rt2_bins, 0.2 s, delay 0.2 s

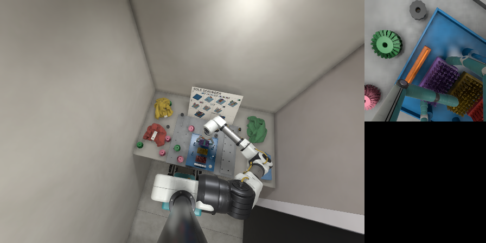R 414 -123 831, 0 0 -100, -100 6 0, 92, tips 0 53 154, 46 25 200, -47 24 199. Base. Camera 33 2 2031, 40 7 -92, 16 -99 0

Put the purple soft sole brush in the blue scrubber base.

0 127 128 126 128 128 128 142 128 128 128 128 128 128 128 128 128 128 128 128
